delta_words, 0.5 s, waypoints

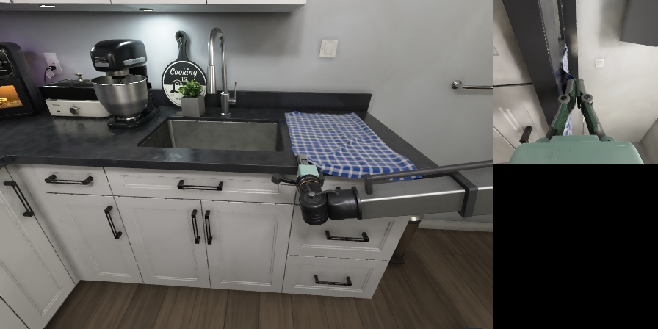R 190 370 687, 6 -8 99, -1 -100 -8, 2. Base. Camera 1314, 0 50 87, 100 -1 0

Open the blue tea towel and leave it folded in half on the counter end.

R right 51 up 71 away 34 tipnear 24 tipleft 21 close 2 B500500500
